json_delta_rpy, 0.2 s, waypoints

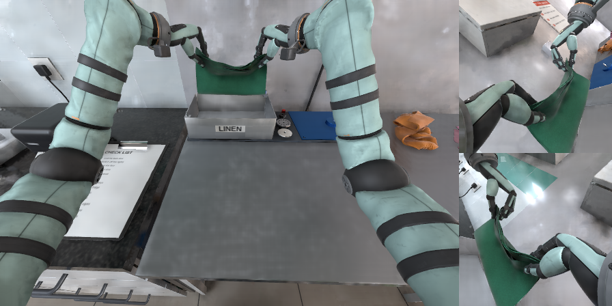R 718 -67 243, 49 31 -82, 69 44 58, 2, tips 13 29 106, 20 43 106, 4 44 106. L 718 84 244, 42 -37 -83, -62 54 -56, 2, tips 11 -29 105, 14 -44 106, 2 -44 106. Base. Head 1 27. Camera 235 3 350, 72 2 -69, 2 -100 -1

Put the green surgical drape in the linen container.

{"right": {"position": {"x": 28.1, "y": -3.8, "z": -5.1}, "rotation": {"roll": -0.6, "pitch": 0.4, "yaw": -3.3}, "grip": 0.00, "thumb": {"thumb_x": 1.2, "thumb_y": 23.7, "thumb_z": -9.1}, "index": {"index_x": -3.7, "index_y": -13.4, "index_z": -5.7}, "middle": {"middle_x": 0.3, "middle_y": -8.2, "middle_z": -4.2}}, "left": {"position": {"x": 30.1, "y": -3.1, "z": -5.3}, "rotation": {"roll": 0.0, "pitch": 0.0, "yaw": 7.9}, "grip": 0.00, "thumb": {"thumb_x": 3.8, "thumb_y": -22.7, "thumb_z": -8.6}, "index": {"index_x": 2.7, "index_y": 14.3, "index_z": -5.9}, "middle": {"middle_x": 1.2, "middle_y": 7.7, "middle_z": -4.1}}, "base": {"forward": 0.1, "left": 0.1, "turn_left": 0.0}, "head": {"pan": 0.1, "tilt": 0.1}}
